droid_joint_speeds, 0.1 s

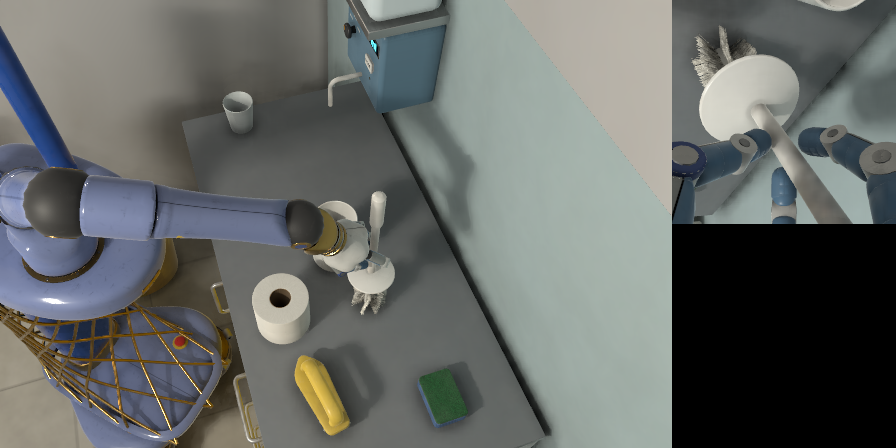R joints 22 45 53 90 -21 34 -29, 631 221 194, 30 46 -84, 46 70 55, 23, tips 0 -19 147, 17 10 147, -17 10 147. Torso joints 594. Camera 831 -326 1161, -25 50 -83, 89 45 0

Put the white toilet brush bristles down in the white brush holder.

[0.00, 0.00, 0.00, 0.00, 0.00, 0.00, 0.00, 0.88, 0.000, 0.016, -0.015, -0.026, -0.014, -0.024, 0.025, -0.012, -0.024, 0.000]
